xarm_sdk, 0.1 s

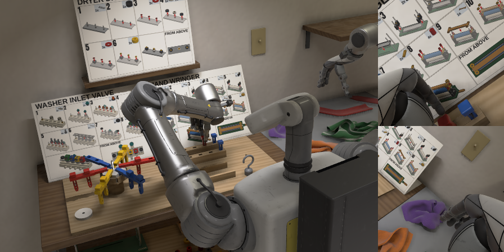R 460 -513 250, 0 0 -100, 100 0 0, 104, tips 9 -10 133, 25 112 135, 7 113 135, -11 113 131. L 699 -92 83, 0 0 -100, -99 14 0, 14, tips 15 -29 134, 16 -72 135, 7 -47 80, -11 -44 71. Base. Camera -627 596 826, 82 -39 -42, -46 -89 -8
right.set_servo_cartesian([459.8, -513.3, 250.2, -179.9, 0.0, 90.0])
right.set_gripper_position(850)
right.move_thumb(8.8, -9.9, 133.1)
right.move_index(24.9, 112.3, 134.9)
right.move_middle(6.5, 112.7, 135.3)
right.move_ring(-11.4, 113.1, 131.3)
left.set_servo_cartesian([699.0, -91.8, 82.8, 180.0, -0.1, -97.9])
left.set_gripper_position(114)
left.move_thumb(15.1, -29.1, 133.9)
left.move_index(16.3, -71.5, 135.3)
left.move_middle(7.2, -46.8, 79.7)
left.move_ring(-10.7, -43.6, 71.3)
base.move(0.0, 0.0, 0.0)

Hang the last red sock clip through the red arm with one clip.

right.set_servo_cartesian([459.9, -513.4, 250.0, -179.8, 0.0, 90.0])
left.set_servo_cartesian([699.2, -91.7, 82.9, 180.0, -0.1, -97.8])
left.set_gripper_position(69)
left.move_thumb(15.0, -33.1, 133.9)
left.move_index(16.3, -67.6, 135.3)
left.move_middle(7.1, -46.9, 80.0)
left.move_ring(-10.7, -43.5, 71.1)
base.move(0.2, -0.1, 0.0)
